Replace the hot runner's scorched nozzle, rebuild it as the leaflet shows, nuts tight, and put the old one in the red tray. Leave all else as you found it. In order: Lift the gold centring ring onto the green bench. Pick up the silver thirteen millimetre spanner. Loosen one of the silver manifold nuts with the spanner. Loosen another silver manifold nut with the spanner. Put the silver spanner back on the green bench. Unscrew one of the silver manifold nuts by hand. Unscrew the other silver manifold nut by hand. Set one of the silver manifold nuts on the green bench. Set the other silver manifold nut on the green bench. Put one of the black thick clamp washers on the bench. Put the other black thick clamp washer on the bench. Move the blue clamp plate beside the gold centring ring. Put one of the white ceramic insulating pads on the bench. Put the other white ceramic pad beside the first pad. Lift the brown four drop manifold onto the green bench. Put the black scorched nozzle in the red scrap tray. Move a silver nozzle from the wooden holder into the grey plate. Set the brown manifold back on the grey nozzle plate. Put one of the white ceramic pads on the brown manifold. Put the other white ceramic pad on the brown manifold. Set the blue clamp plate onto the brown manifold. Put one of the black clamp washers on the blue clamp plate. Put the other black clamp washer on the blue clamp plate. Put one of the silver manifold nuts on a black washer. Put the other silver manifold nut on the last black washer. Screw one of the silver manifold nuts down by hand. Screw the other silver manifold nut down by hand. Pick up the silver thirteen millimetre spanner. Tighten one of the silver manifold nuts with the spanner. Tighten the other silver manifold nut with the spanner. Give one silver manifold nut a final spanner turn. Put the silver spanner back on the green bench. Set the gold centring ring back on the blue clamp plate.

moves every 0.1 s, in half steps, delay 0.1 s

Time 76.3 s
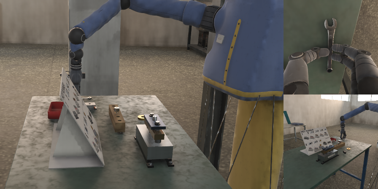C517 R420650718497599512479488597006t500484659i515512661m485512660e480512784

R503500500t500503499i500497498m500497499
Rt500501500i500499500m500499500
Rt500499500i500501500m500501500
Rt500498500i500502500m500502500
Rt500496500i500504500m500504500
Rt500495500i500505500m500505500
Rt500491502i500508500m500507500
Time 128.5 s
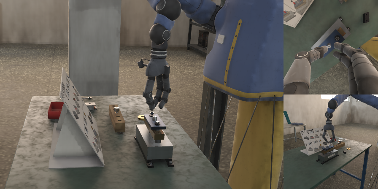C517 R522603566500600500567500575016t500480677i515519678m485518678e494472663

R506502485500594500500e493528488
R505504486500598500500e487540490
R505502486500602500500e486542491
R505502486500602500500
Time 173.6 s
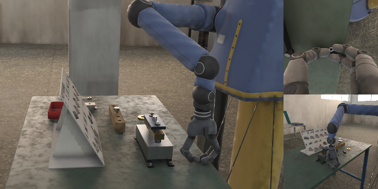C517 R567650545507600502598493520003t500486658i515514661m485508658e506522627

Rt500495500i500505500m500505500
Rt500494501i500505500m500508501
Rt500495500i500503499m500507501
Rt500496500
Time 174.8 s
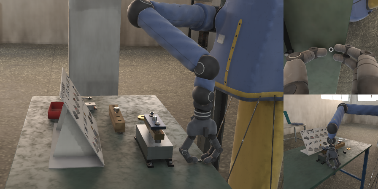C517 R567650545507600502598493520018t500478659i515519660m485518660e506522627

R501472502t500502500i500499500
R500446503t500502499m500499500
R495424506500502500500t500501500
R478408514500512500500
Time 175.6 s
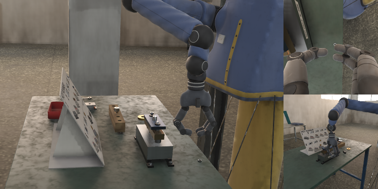C517 R557623551507600499600493501015t500480659i515519660m485518660e499507637

R411442555502552499500e449454589
R408456557502554499500e443484593
R403466558502554499500e454468592
R402474556500554500500e465460587
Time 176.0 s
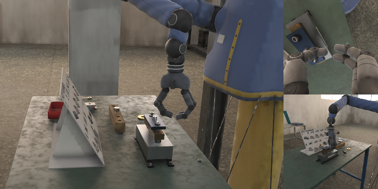C517 R539613562507600497593493464015t500480659i515518660m485518660e488497655

R408480554500552500500e464480585
R430488543500540500500e469500566
R450494530503522500500
R474498515503508500500m500501500
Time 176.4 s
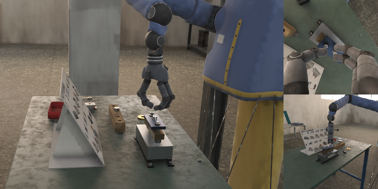C517 R521609573506600495576492436015t500480659i515518660m485518660e481491673

hold
hold
hold
R506512501
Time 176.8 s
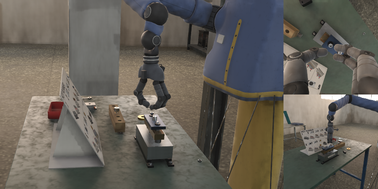C517 R519609574506600496575493434016t500480659i515518660m485518660e480491676

R506526501
R504530499
R503522498t500504500i500496500m500496500
R503510498t500505500i500495500m500495500
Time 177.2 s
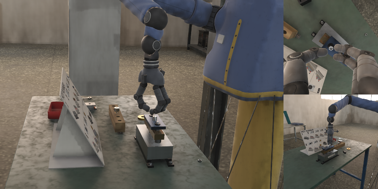C517 R519614574506600496575493435015t500480659i515518660m485518660e479494675

R503502500t500505500i500495500
R503498500t500504500i500495500m500495500
Rt500503500i500495500m500495500
Rt500499499i500500499m500495500
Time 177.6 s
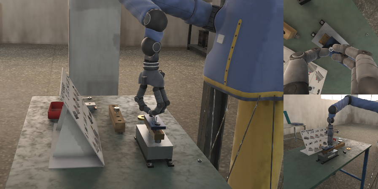C517 R519615575506600496575493435005t500486659i515514661m485512660e479496675

Rt500498499i500500499m500495500
Rt500502498i500497498m500500499
R503498498498494501500t500504498i500495498m500500499
R506498498498462501500t500505498m500500499
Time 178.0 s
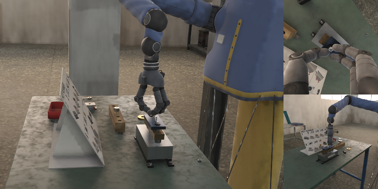C517 R519615574506600496576493435003t500485658i515514660m485508659e479496675

R506498498500428500500e515474484
R508498497501408502500
R510498497501404502500
R509498498500404500500i500494497e523466475
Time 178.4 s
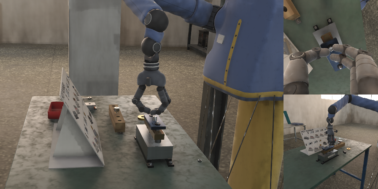C517 R520615574507600498598493482003t500486658i515514661m485508659e482491672

R508498501500406500500e526462475
R508498501500406500500
R510498503500404500500
R508498504500406500500e531460474
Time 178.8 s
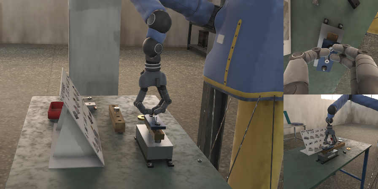C517 R521615574507600503587493549003t500486658i515514661m485508659e487482667

R508496504501410502500
R507490502501442502500
R504484502
R502480503
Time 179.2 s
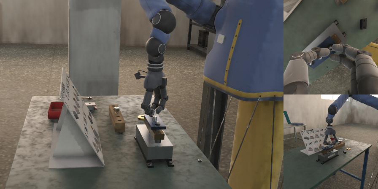C517 R522614575504600506551493585003t500485659i515513661m485508659e494474662

R500478500
R502484499
hold
hold
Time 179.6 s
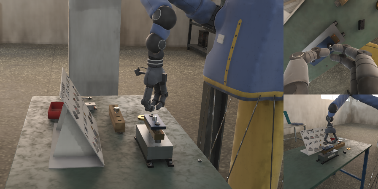C517 R522611575504600506552493585003t500485659i515513661m485508659e494472663

hold
R514496509500508500500
R529496525500520500500
R549508551500538500500
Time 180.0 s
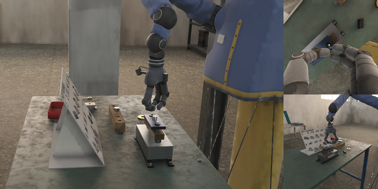C517 R523611576504600506555493583003t500485659i515513661m485508659e494472664

R566526571500554500500e463532541
R575544579500562500500
R574554577500560500500
R571566571502556499500
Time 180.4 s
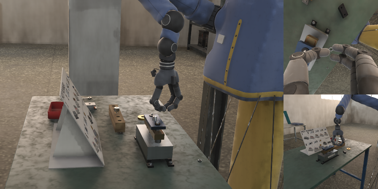C517 R537618591505600503582494556003t500486659i515513661m485508659e487478671

R566578568502552499500e469574506
R556592558502542499500e473578498
R547594545502532499500e480584487
R532590529500518500500e483582488
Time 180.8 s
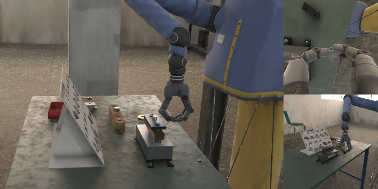C517 R549635604507600502597493525003t500486659i515513661m485508659e481493672

R516574515e488566491
R508552507e494544492
R504528502500500500500
R502510499
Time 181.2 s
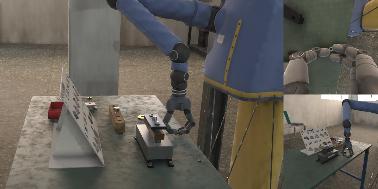C517 R552649607507600501598493520003t500486659i515513661m485508659e479507669

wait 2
Rt500502499i500497499
Rt500500501i500499500
Rt500498500i500502500m500502500
Rt500497500i500503500m500503500
Rt500495500i500505500m500505500
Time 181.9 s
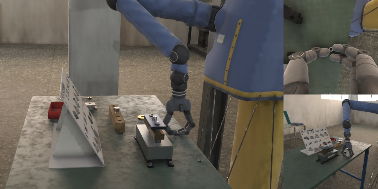C517 R552650607507600501598493520004t500485659i515514661m485509659e479508668

Rt500495500i500505500m500508501
Rm500507501
Rt500497500i500501500m500505501
Ri500500499
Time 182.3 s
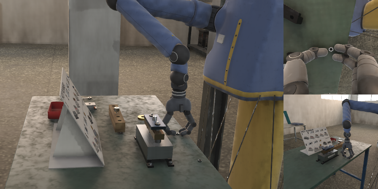C517 R552650607507600501598493520015t500480659i515519661m485516660e479508668

Rt500499500m500502500
Rt500501500m500501500
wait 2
R503484500
R502464499t500498500i500502500m500502500
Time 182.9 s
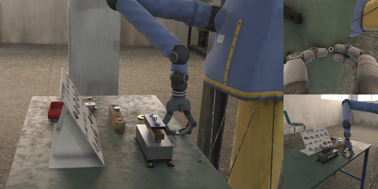C517 R552650607507600501598493520017t500480658i515519660m485519660e479508668

R498440494
R490422487e504440522
R477408472e506428528
R460404457e509428528
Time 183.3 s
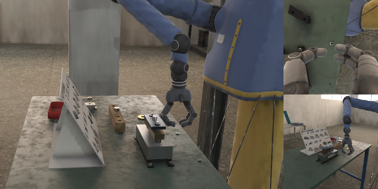C517 R551637605507600501598493520020t500478658i515521660m485521660e480499671

R449414446e510440523
R439422436e511450514
R433436428e512462503
R429446423e514472492
